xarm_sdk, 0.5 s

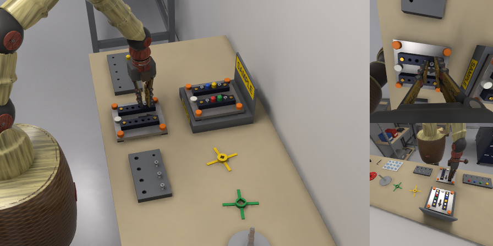R 486 339 65, 1 0 -100, 98 19 1, 18. Base. Camera 308 -1055 1298, 17 70 -69, 97 -23 0
arm.set_servo_cartesian([485.7, 338.9, 64.7, 179.4, 0.0, 100.8])
arm.set_gripper_position(114)
base.move(0.0, 0.0, 0.0)

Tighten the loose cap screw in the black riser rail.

arm.set_servo_cartesian([486.7, 338.1, 64.7, 179.8, 0.3, 170.8])
